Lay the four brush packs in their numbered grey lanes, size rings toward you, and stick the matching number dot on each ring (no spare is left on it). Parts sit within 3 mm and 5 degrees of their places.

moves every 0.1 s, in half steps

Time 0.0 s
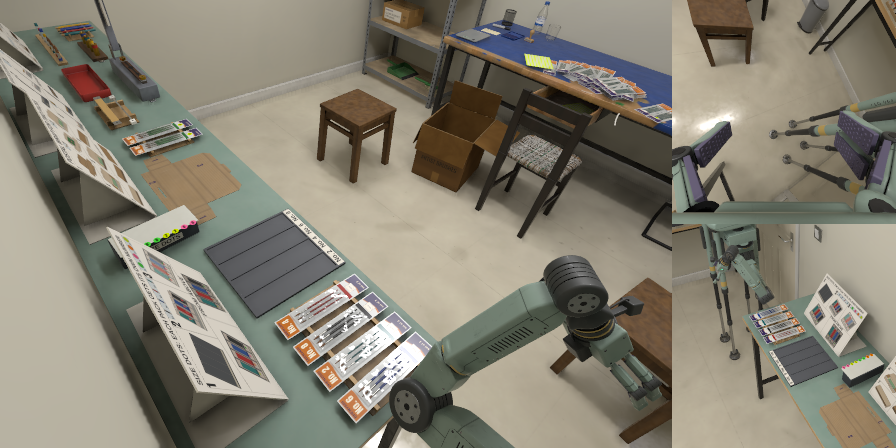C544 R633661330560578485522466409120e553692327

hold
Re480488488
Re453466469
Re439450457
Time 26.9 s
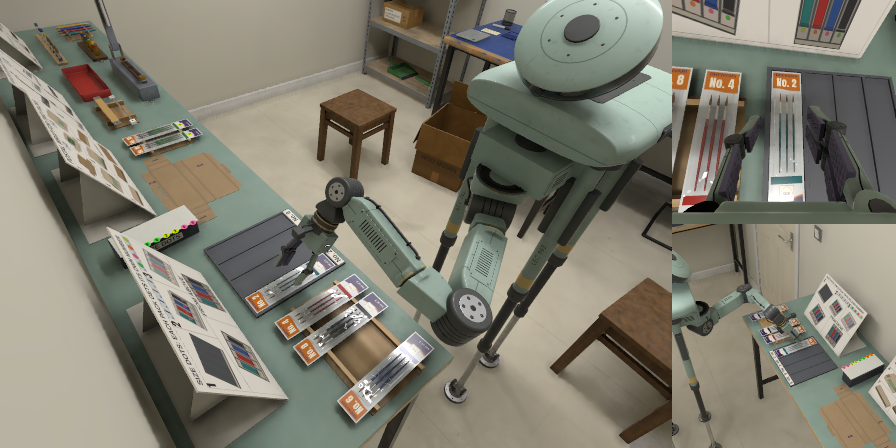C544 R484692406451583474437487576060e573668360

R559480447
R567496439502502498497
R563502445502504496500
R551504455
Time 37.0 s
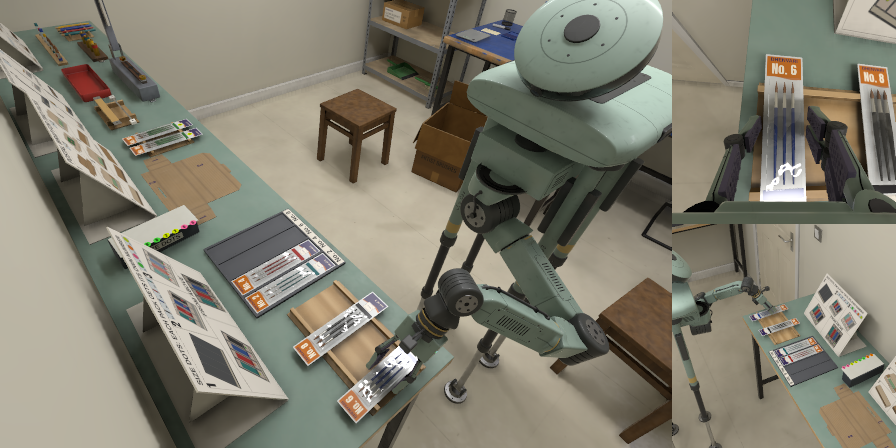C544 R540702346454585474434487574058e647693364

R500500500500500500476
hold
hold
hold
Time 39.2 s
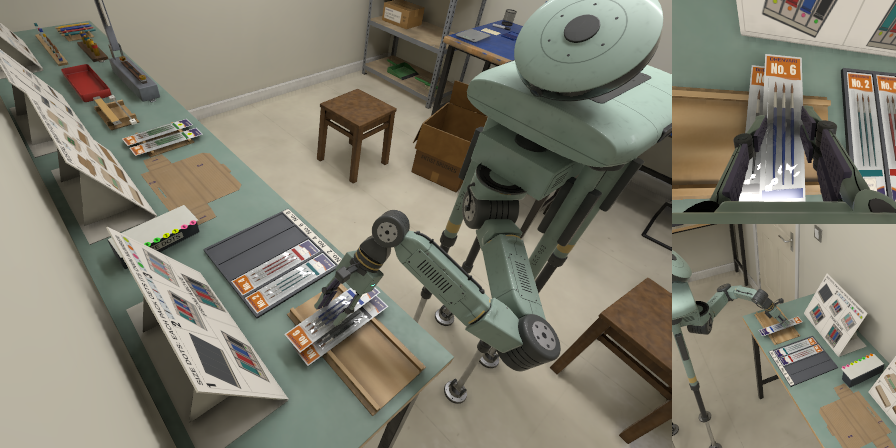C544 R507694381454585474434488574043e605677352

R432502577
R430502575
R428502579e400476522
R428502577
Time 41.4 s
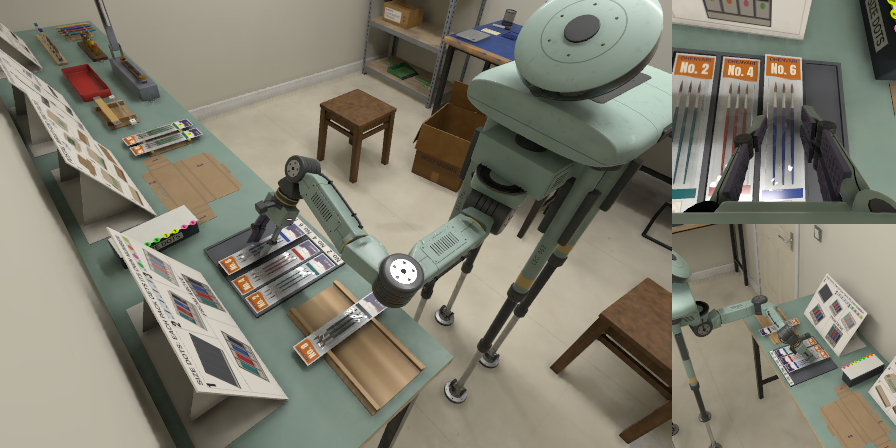C544 R460701435453585475436488576043e543668382

R500516500
R500514500
R500510500
R500508500500502500514
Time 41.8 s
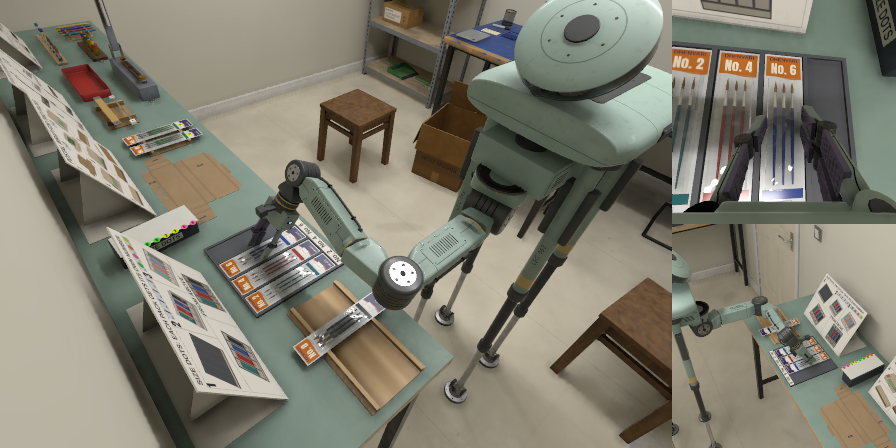C544 R459704435453585474436488576043e543670381

R500504500500502500513
hold
hold
hold
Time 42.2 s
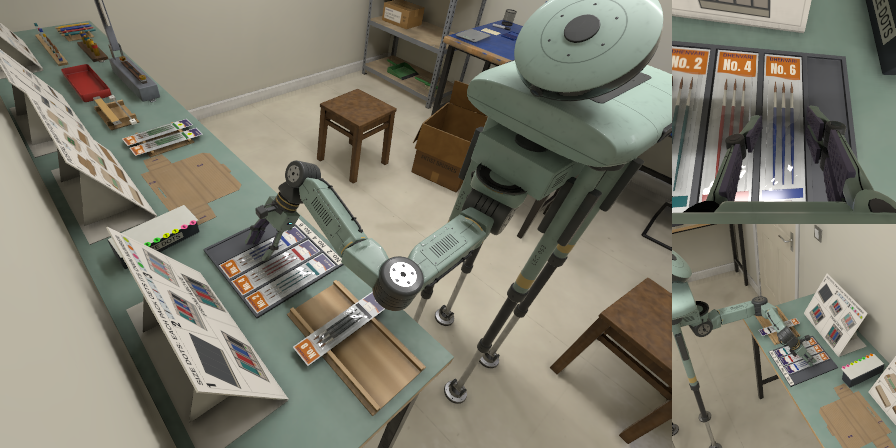C544 R459704435453585475437488576056e544670381

hold
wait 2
R500480498
R504458496502500500505
R514438484
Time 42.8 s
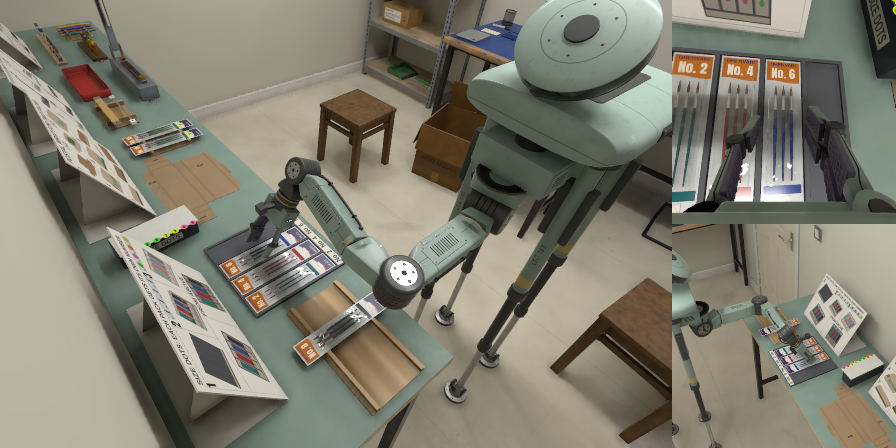C544 R460700435453585475436487576056e544668381

R529432469
R547454447e549458455
R563486433498500500497e573464438
R572500423e585486436
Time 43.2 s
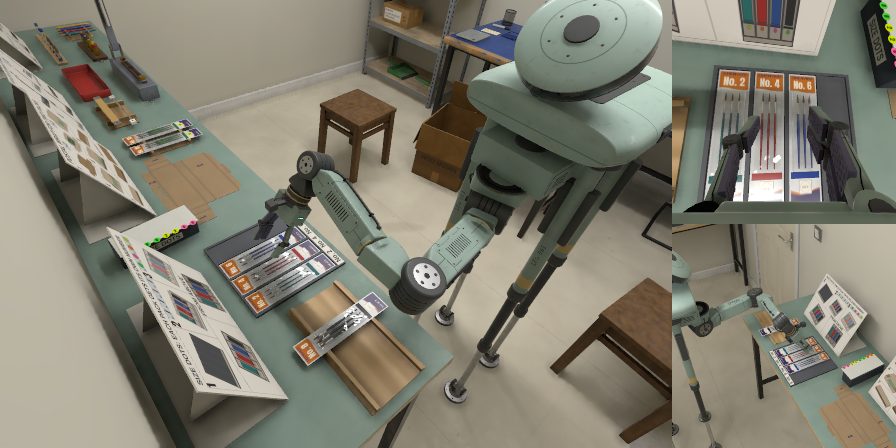C544 R469690424453584475437487576060e554661372

R574502422
R572504423
R570502423
R572502423
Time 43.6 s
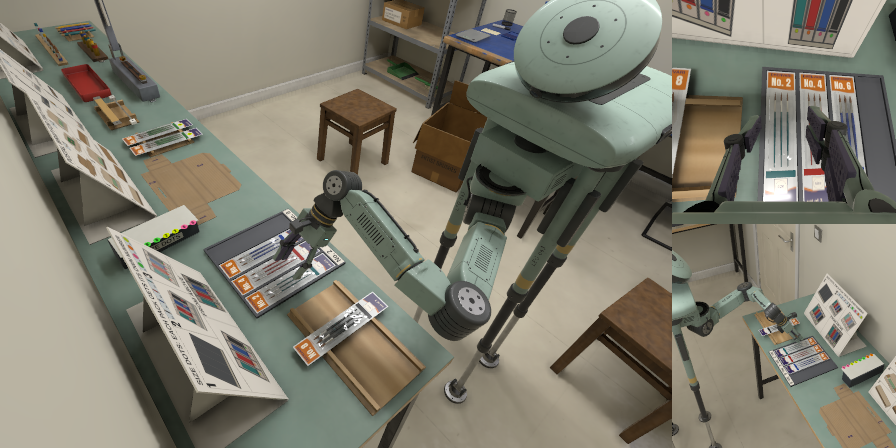C544 R485691407452584475437487576058e574664359

R574504424
R572504423e605518472
R572502421e608518478
R572500423e606520486
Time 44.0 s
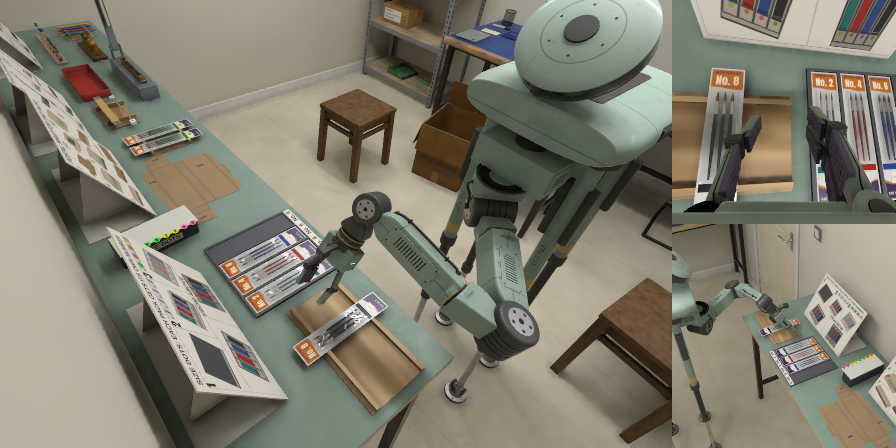C544 R501691390452584475437487576058e597669353

R565502429502500498500e600524494
R553502441
R543502457
R527502473
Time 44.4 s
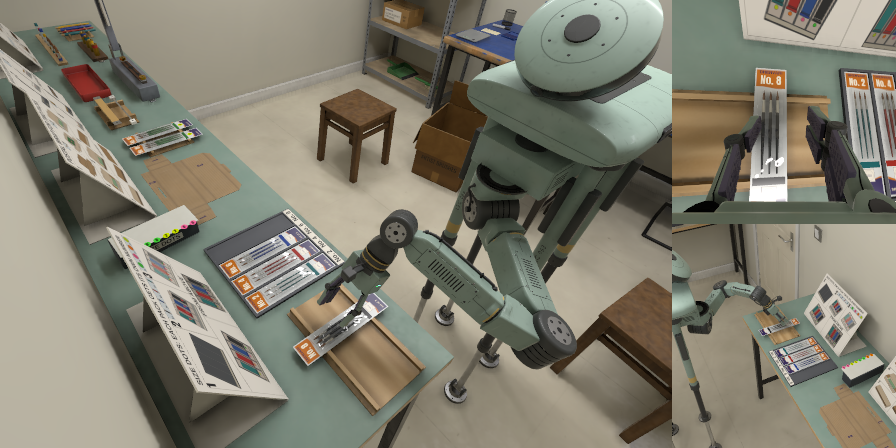C544 R513691377453585476437487576058e615674352

R514502482
R506500492
hold
hold
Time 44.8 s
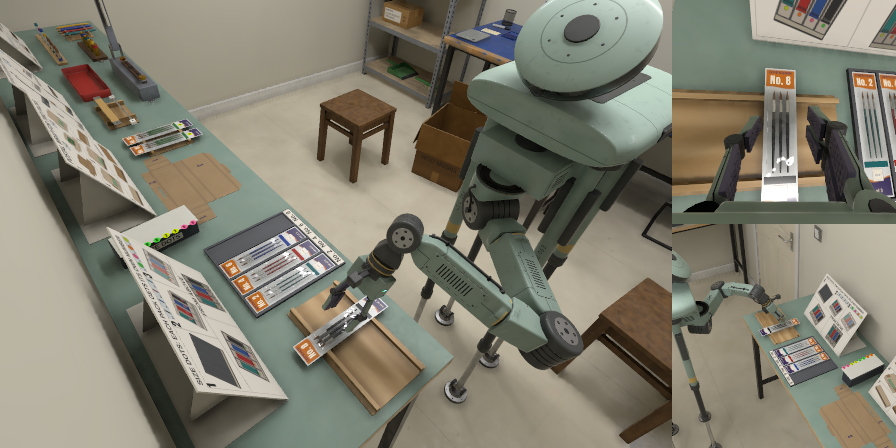C544 R515691375453585476437487576058e618674352

hold
hold
R500518500
R500534498
R500536498
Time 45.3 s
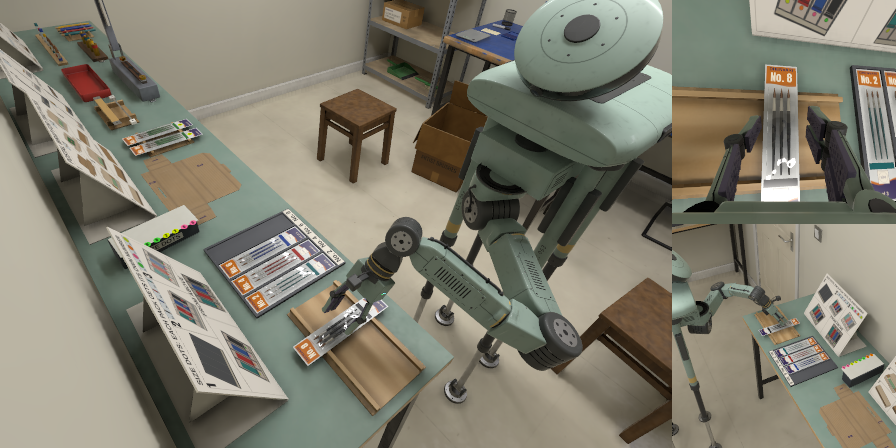C544 R515695375453585475437487576058e619677353

R500532500500498500500
R500526500
R500520500
R500510500
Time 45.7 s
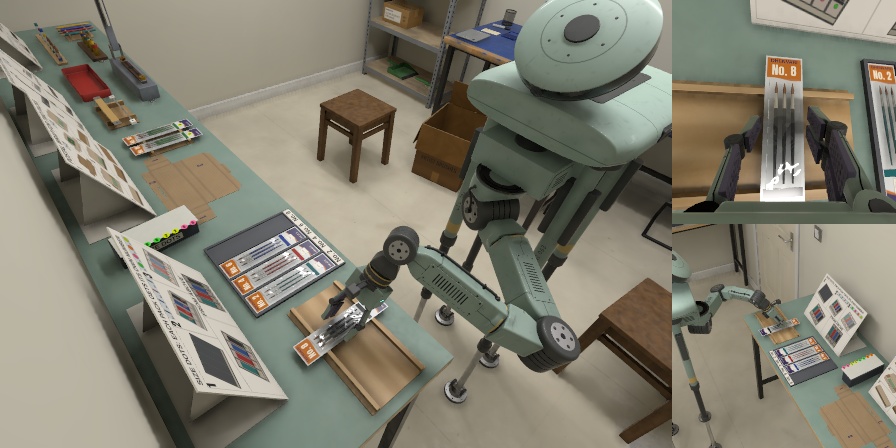C544 R515701374454585475436487576058e620680353

hold
hold
R500500500500500500476
hold
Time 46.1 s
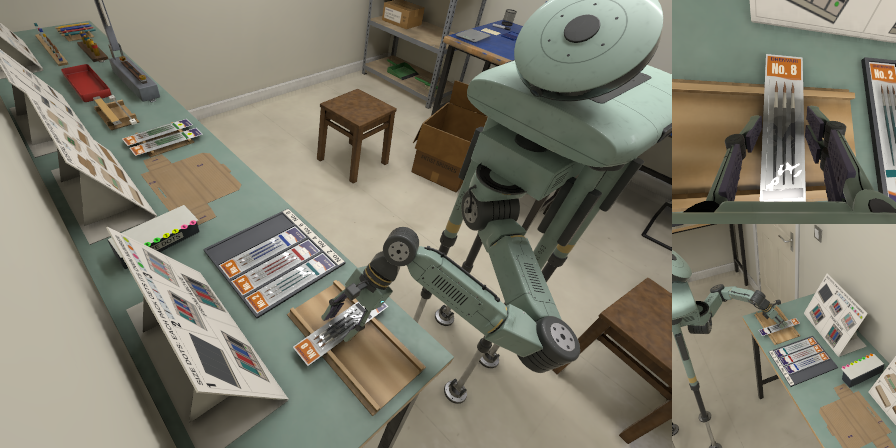C544 R515701374454585475436487576053e620680353

hold
hold
hold
hold
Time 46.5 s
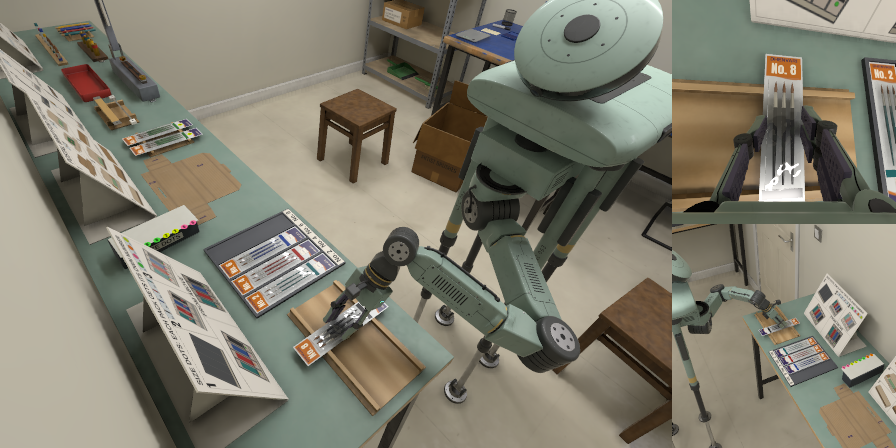C544 R515701374454585475436487576043e620680353

hold
hold
R500480502
R494460508
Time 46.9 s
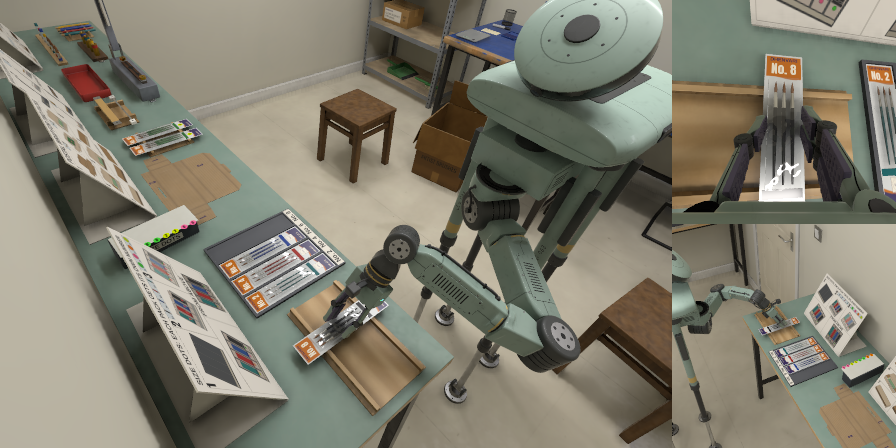C544 R515698375453585475436487576043e619680353

R471462529
R449476553
R435490569e404466498
R430496577
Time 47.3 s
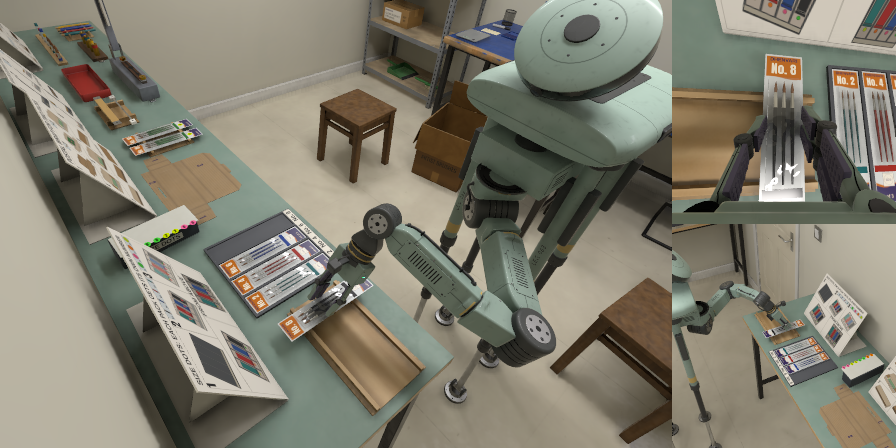C544 R503694387454585475436488576043e603672352

R430502577
R430504579
R428502579
R428502579
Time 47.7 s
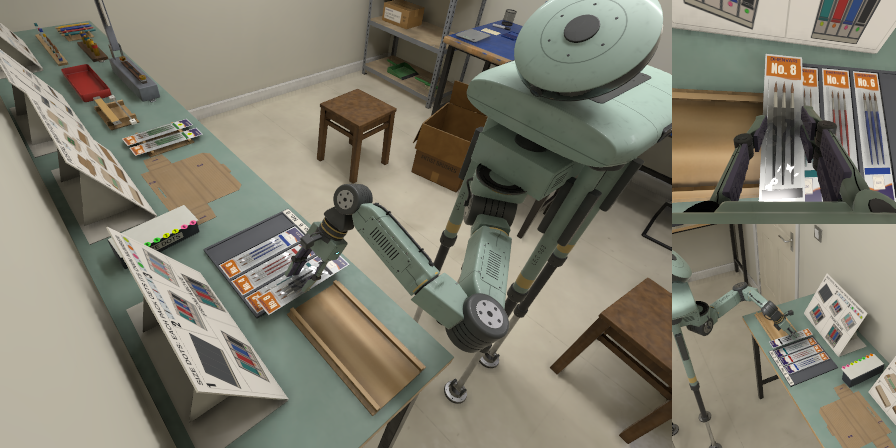C544 R488694404454585475436487576043e580668357

R426502578
R430502577e411482546
R430502577e413482552
R430502577e417488556
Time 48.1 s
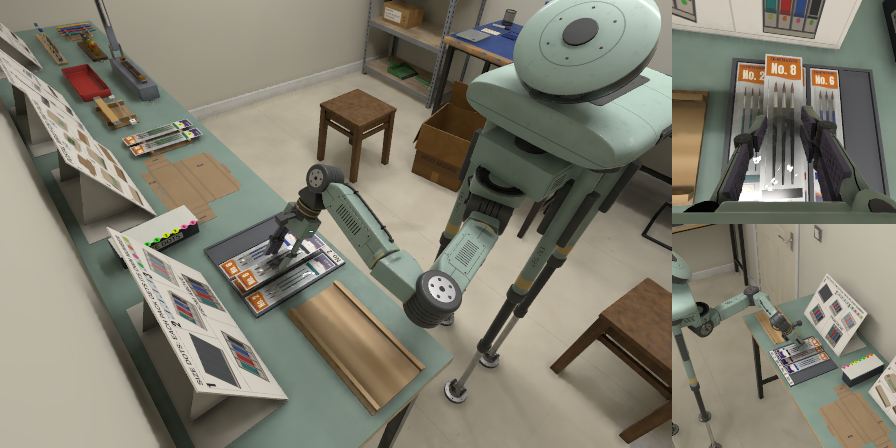C544 R472695422454585475436488576043e559664368

R430502577500502502500e423488560
R430506577
R428508577
R430512573
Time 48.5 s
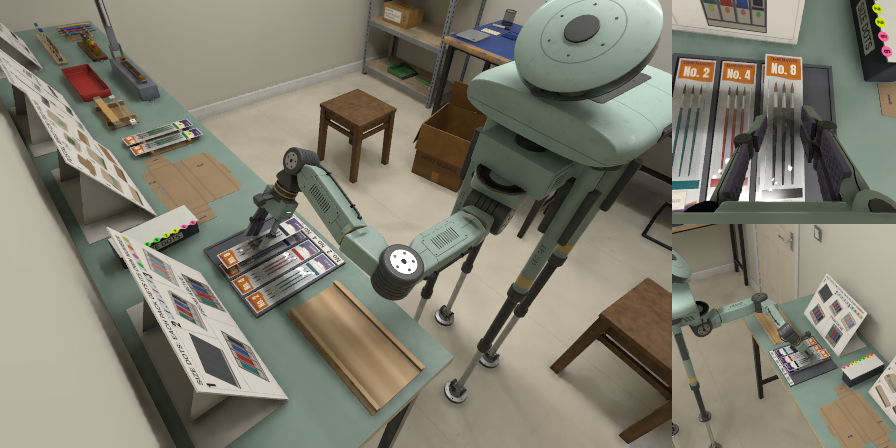C544 R457697439454585475436488576043e542662383

R445516559
R459518541
R473518527
R486512514
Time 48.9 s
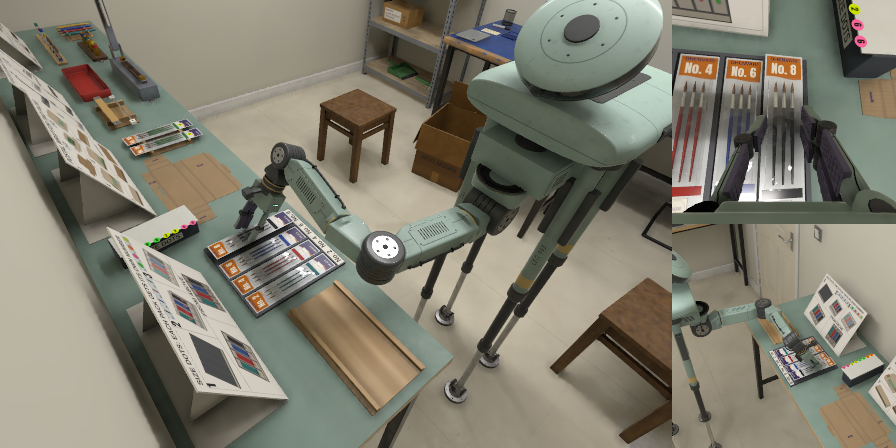C544 R449700448453585475436487576043e534664393

R494506506
hold
hold
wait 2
R500506500500498500500
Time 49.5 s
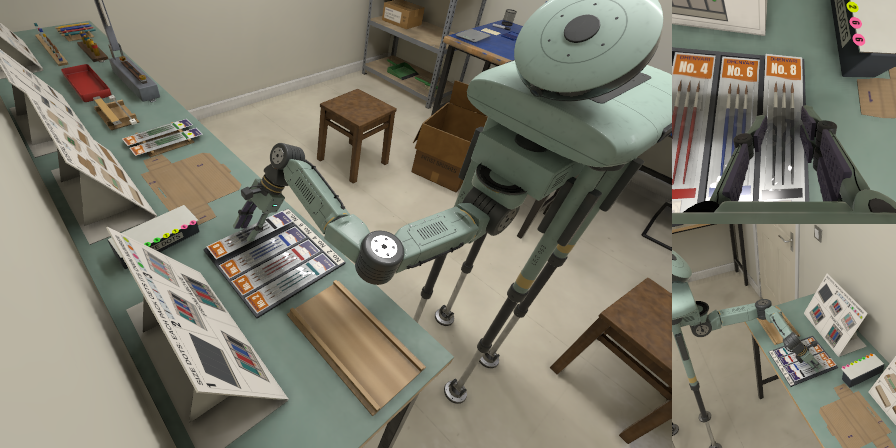C544 R449701448453585475436487576043e534664394

R500514500
R500516500
R500512498
R500508498
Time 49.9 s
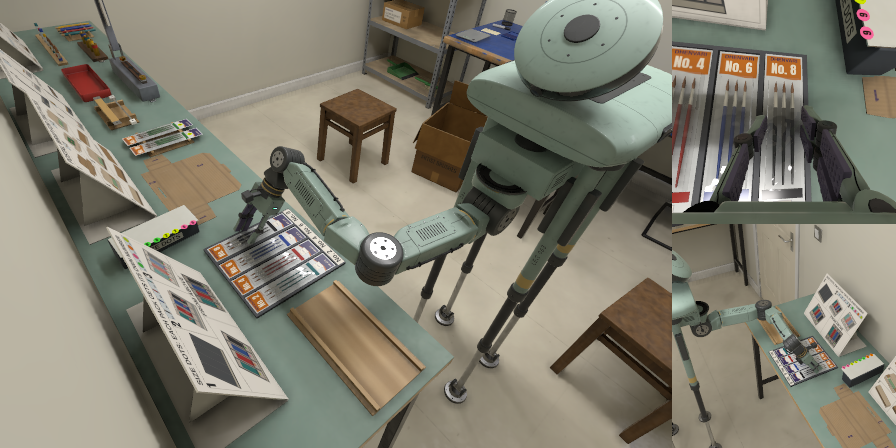C544 R449703448453585475436487576043e534666394

R500506500500500500514e500498500
R500504500500500500513e500494498
hold
hold
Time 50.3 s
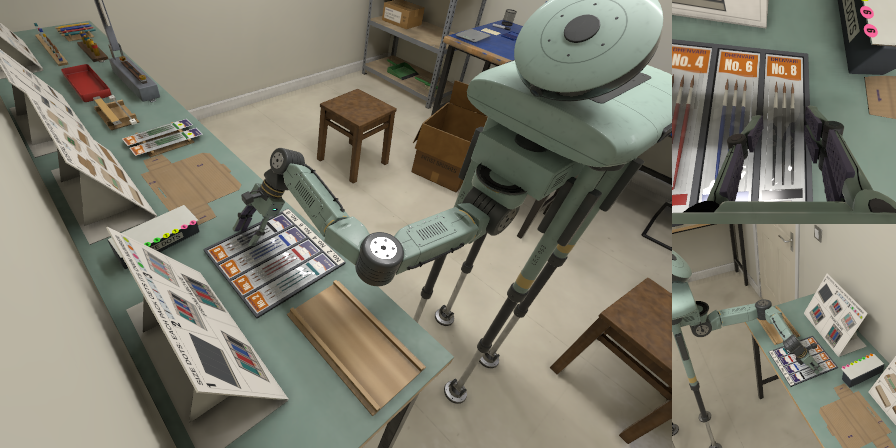C544 R449704448453585475436487575056e534665394

hold
hold
R500478500
R498456500502500500500
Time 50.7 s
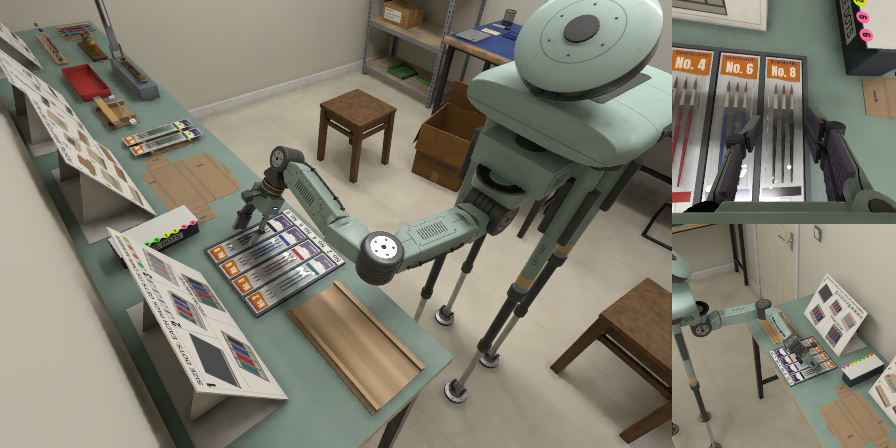C544 R449701448453585475436487575056e534664394

R486438494510500504500
R470436483518502508500
R459454475526504513500
R453474475530504515500
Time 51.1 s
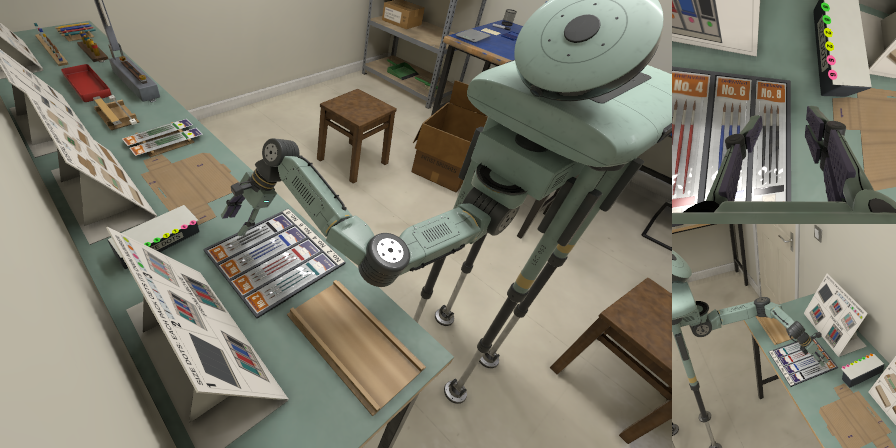C544 R442690444447584489438471573056e536663391

R451486473532504515500
R449486473534504517500
R449486471534504517500e518534478
R449486471534506517500e516532482
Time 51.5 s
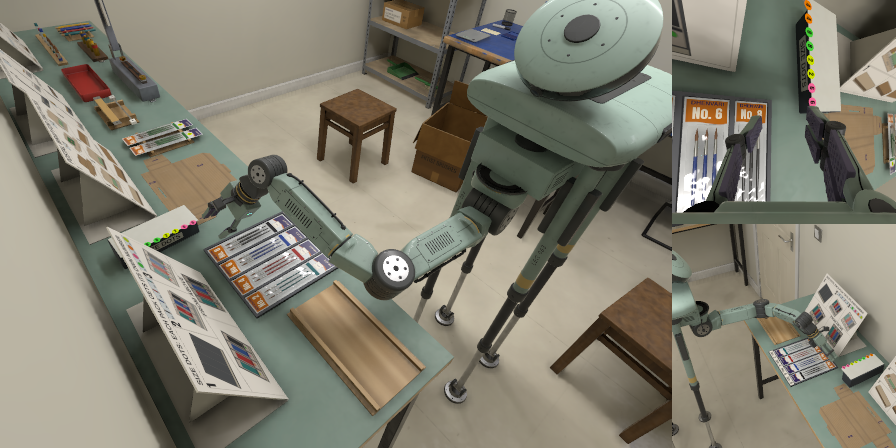C544 R430687438439578511445448565056e539670387

R449486471534506517500
R451486473532504517500
R451484473532504517500
R450488477532504515500
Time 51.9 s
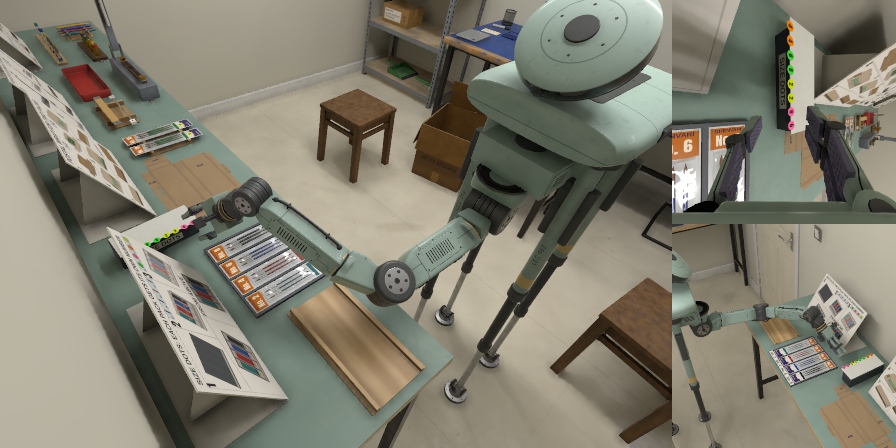C544 R420683432432566531454428552056e541677386

R452498489524502510500
R456508505514502508500
R468510511
R482510510
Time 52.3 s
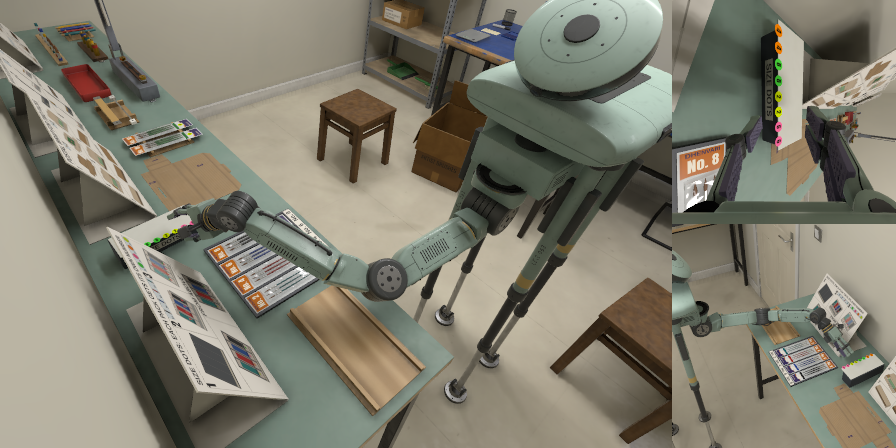C544 R411685433430560538458421545056e537680391

R492504506
hold
hold
hold
hold
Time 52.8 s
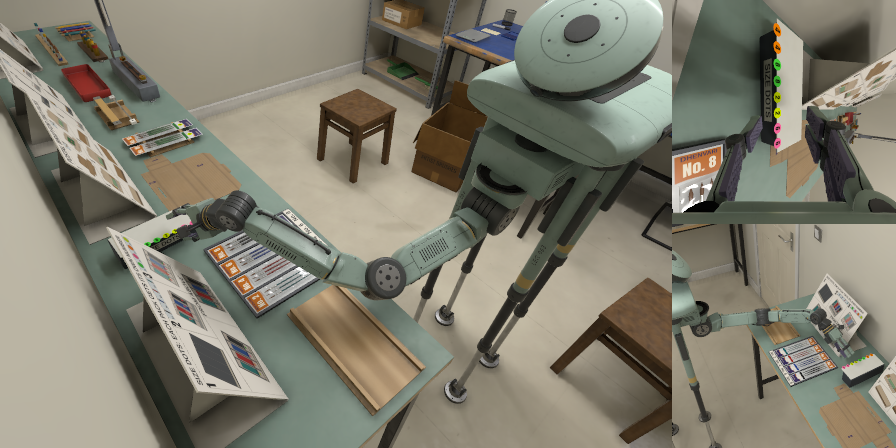C544 R411685434429560538458422546056e537680391

R490510506502498500500
R478520512
R474524513
R476520515
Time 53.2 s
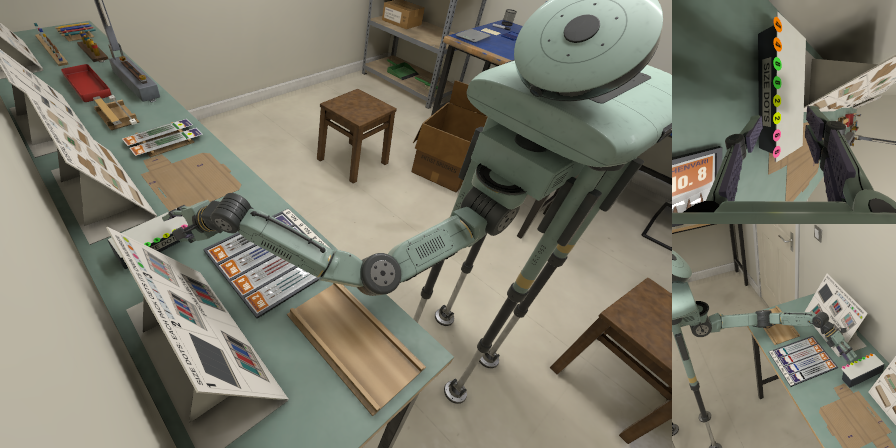C544 R406689436429560538457421544056e535680395

R482512514
R486504514
R490500510
R492496510
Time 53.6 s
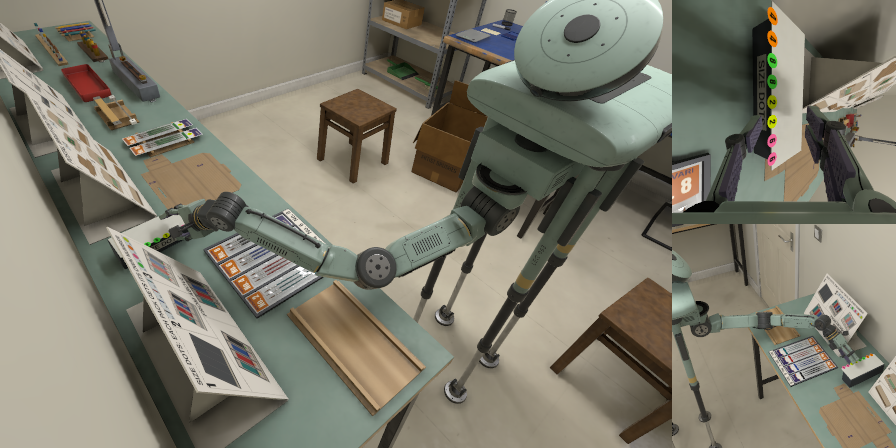C544 R404690439429560538457421544056e532680399

R492492508
R494490506
R498488504
R498486504
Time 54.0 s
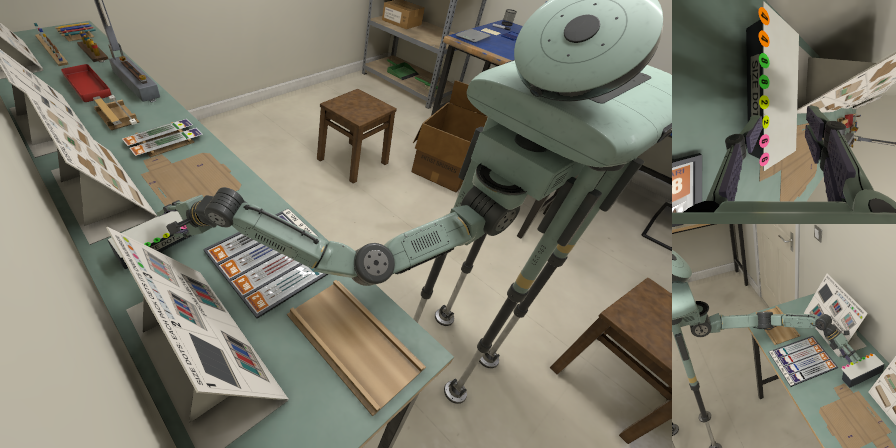C544 R402688440429559538458421544056e531678400

R496486504
R496486504
R496484502
R498482502
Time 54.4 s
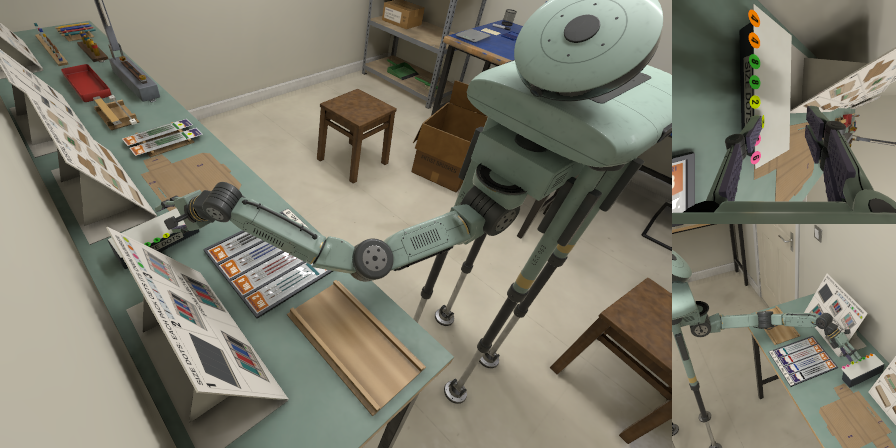C544 R402685440429559538458421544056e530676402

R498484502
R498490502
hold
hold
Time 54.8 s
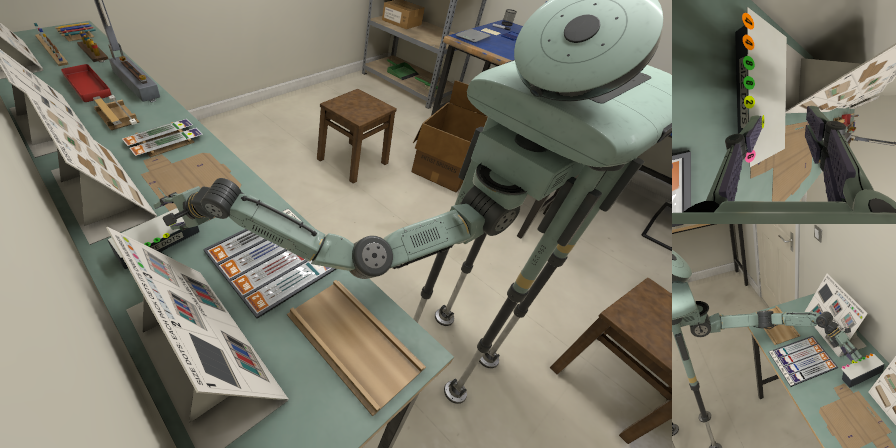C544 R401683441429559538458421544056e530674402

R500500500
hold
R502498500
R512484494e508490482
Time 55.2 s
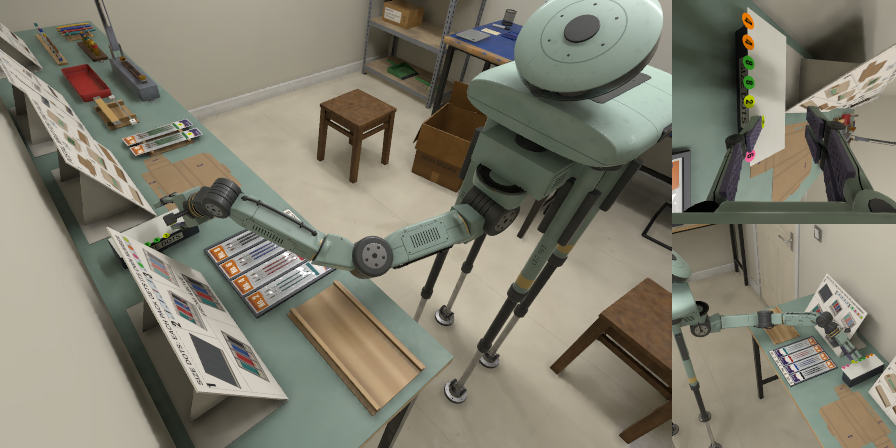C544 R402682441429559538458421544056e530674402

R526472489500498500500
R548470483502488498500
R566482483504478494500
R574496484504470492500
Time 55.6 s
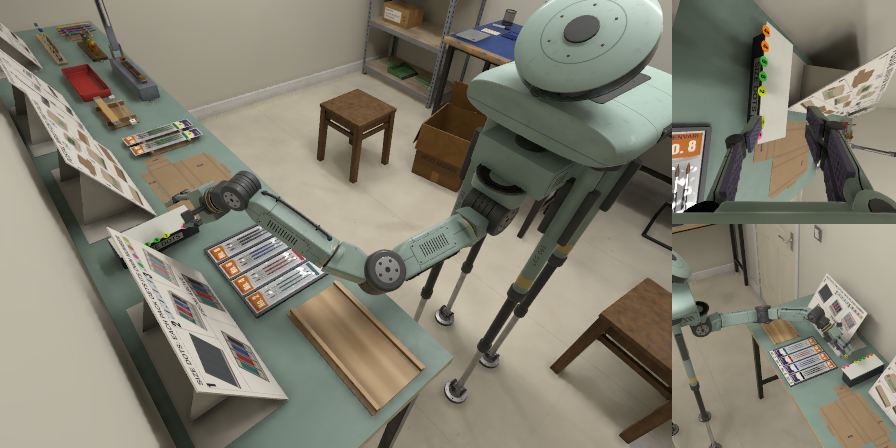C544 R413677437426560530451421538056e536675392

R576506486504466490500
R576512488506466490500
R576514488506466490500
R578512488506464490500
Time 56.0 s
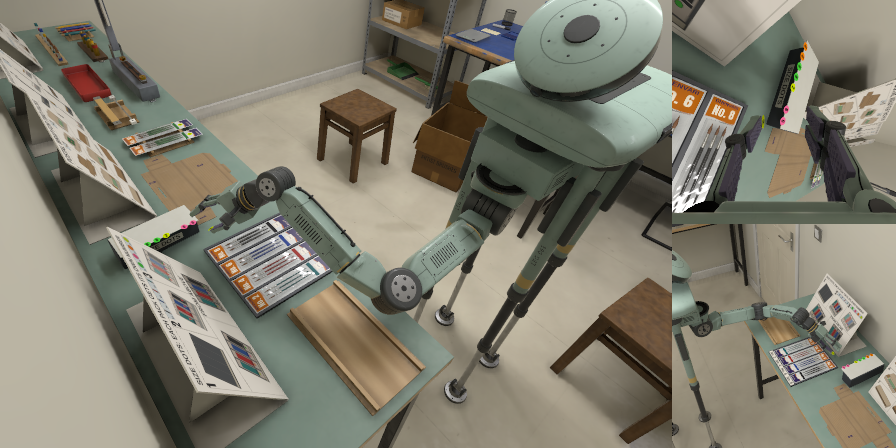C544 R430679434424564513439423520056e544678382

R576512488504464490500
R576512488504466490500
R576512488504466490500
R576512486504464490500
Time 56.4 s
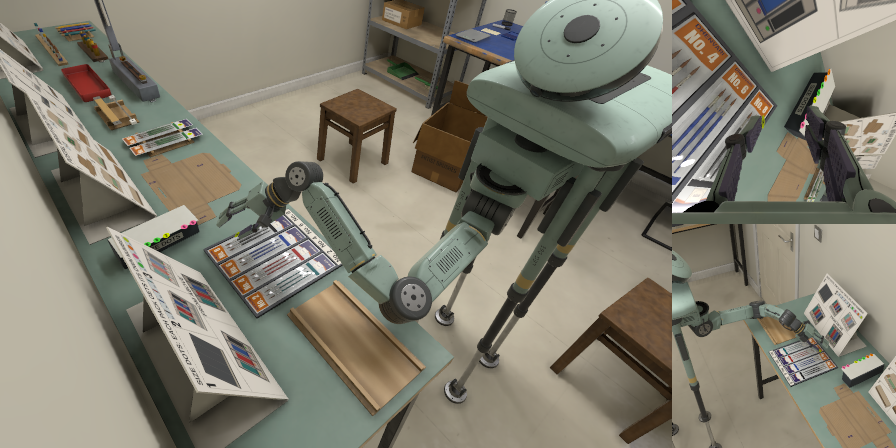C544 R447681431427568496432427500056e549680377

R576512488506464490500e512494488
R574510488506466490500
R578510488504464490500
R578512488504464490500e508474488
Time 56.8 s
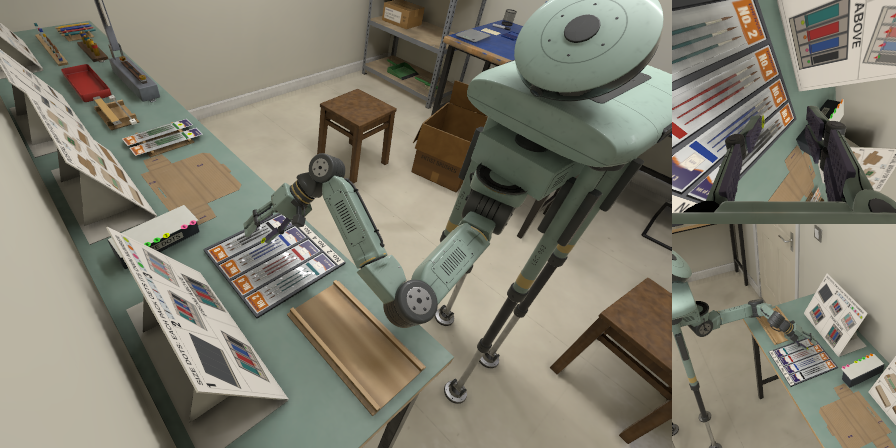C544 R464684428434572480431431479056e551680375

R576512488504464488500e512448480
R578510488504464488500e514436480
R578510488506464490500e516438482
R578510488506464490500e518434484
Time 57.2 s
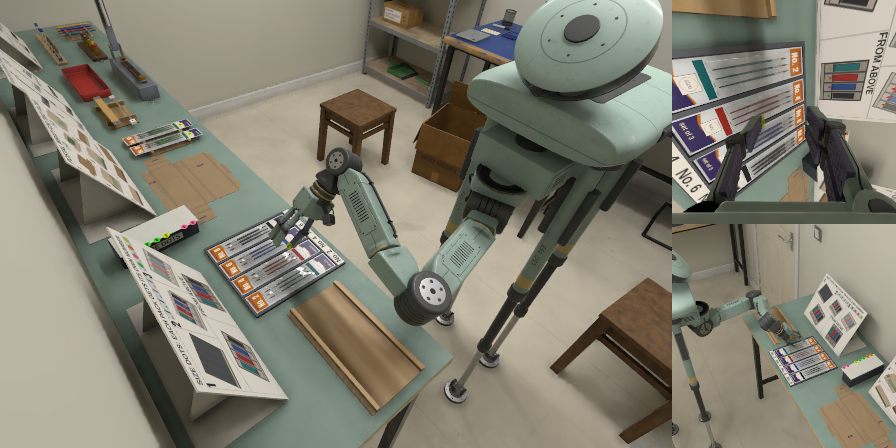C544 R481686425445577467435436458056e555668370

R578512486504464490500e518432488
R574520490504466490500e518440490
R562530491506472490500e520446492
R542540493504480492500e516456496
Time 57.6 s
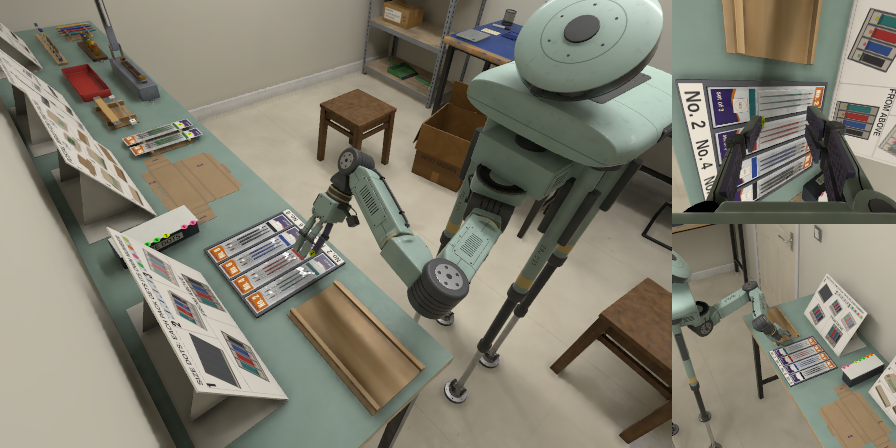C544 R495691423458581459443441442056e560656368

R524544496502488494500e512466496
R510536500e506480500
R502524500e506482498
R500510500
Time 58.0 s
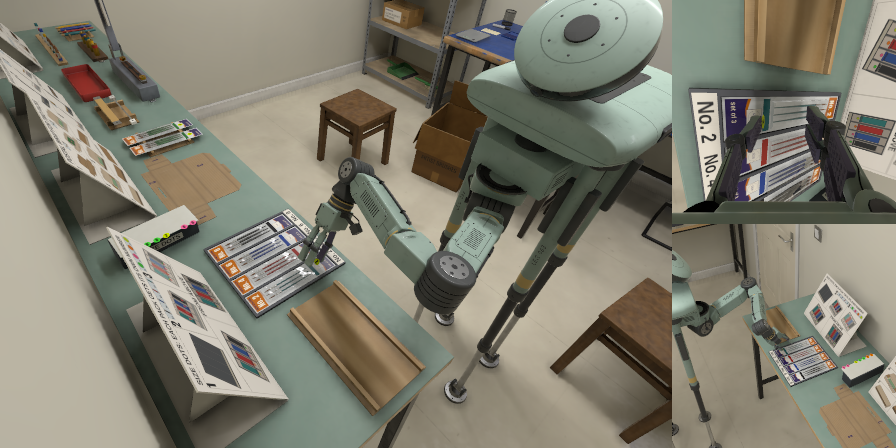C544 R497698423461582458444442440056e562650367

hold
hold
hold
hold
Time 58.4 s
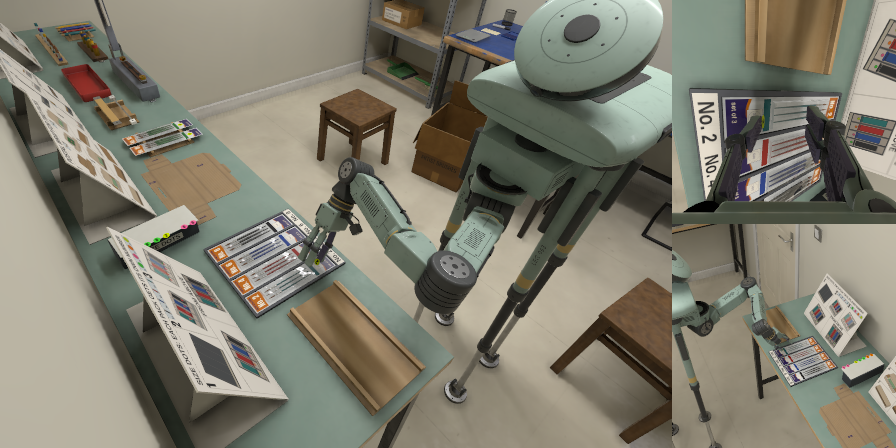C544 R497698423461582458444443440056e562650367

hold
R504504504500498500487e500492500
R508508508500498500474e500482502
R508510510e498478506
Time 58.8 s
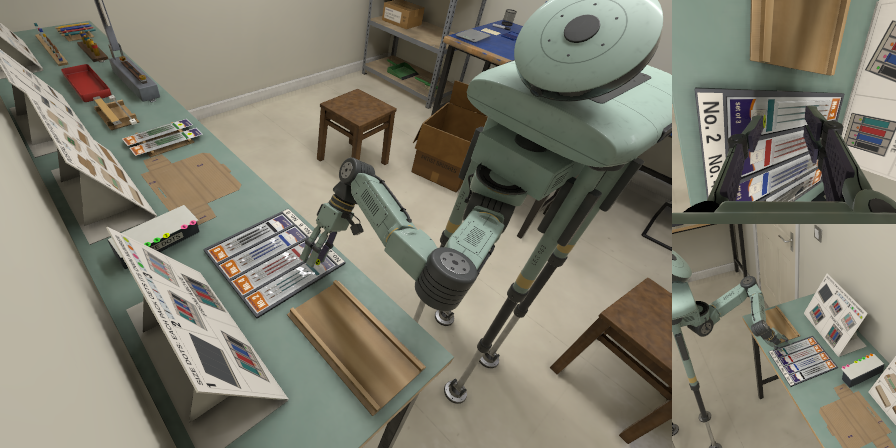C544 R498699424461582458444443440049e562648368

R508512510500500500464e498478506
R508516508e498480506
R508514508500500500473e498484506
R506512508e498492502
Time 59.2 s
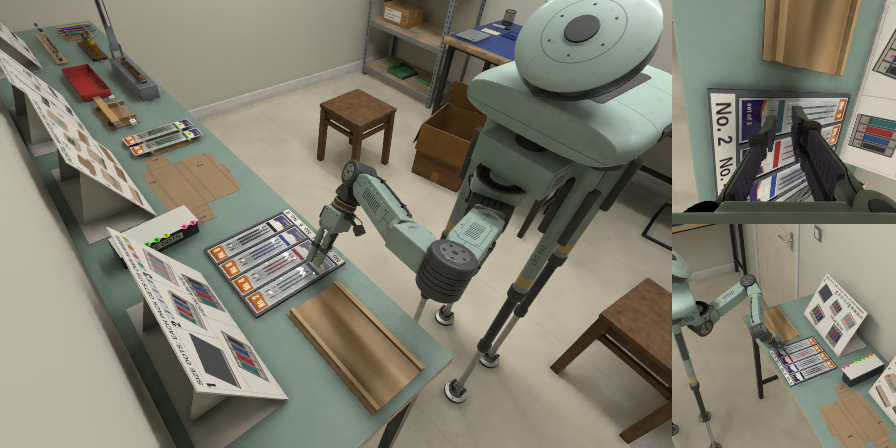C544 R500702426461582458444443440014e561644369

R504510504e498500502
R502510502
R502508500502500498500
R500506500512500490500
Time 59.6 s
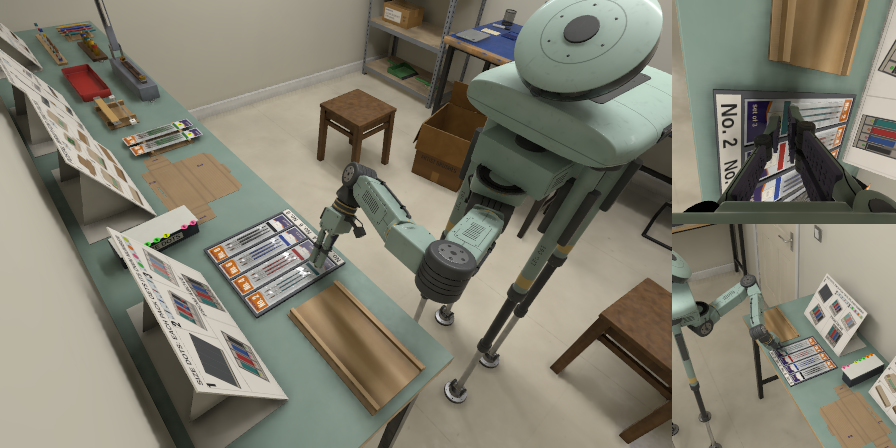C544 R501704426462583459444444439009e561644370

R500502500522500480500
R500502500528500477500
R500504500529500475500
R498504500529500475500
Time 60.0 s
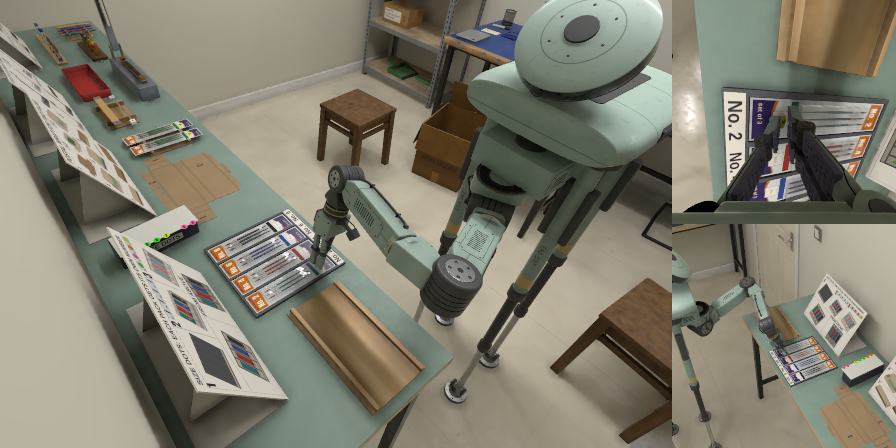C544 R501705426479595477436469430009e564650366

R498504500529500475500e508526490
R500504500529500475500
R500504500526500477500
R498506498524500477500
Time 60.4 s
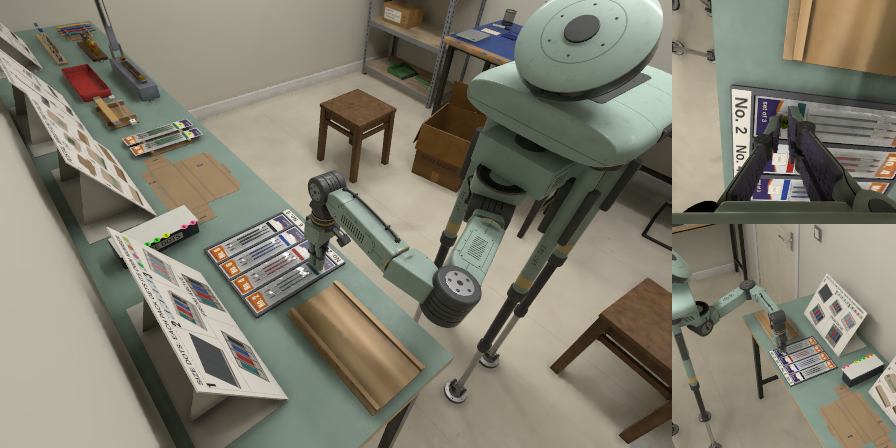C544 R500706426497600497432496426009e565657364

R498506498522500478500
R500506500514500488500
R500508500
hold
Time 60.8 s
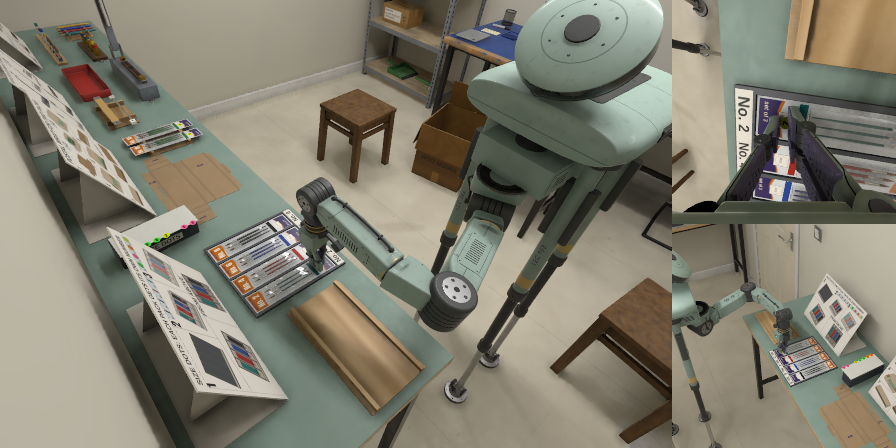C544 R500706426505600506432508427010e565661364

hold
hold
R500506500500500500505
R502506502
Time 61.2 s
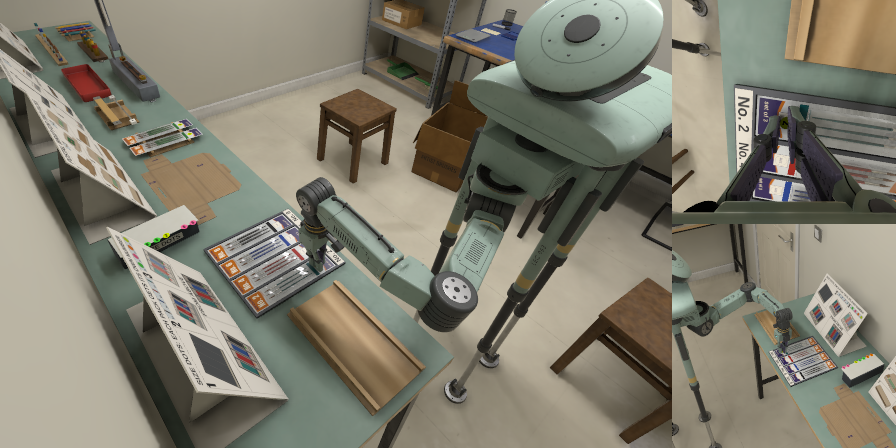C544 R500707426505600506432508427011e565661364

R502504502
R502502502
hold
R500500500
R500496500
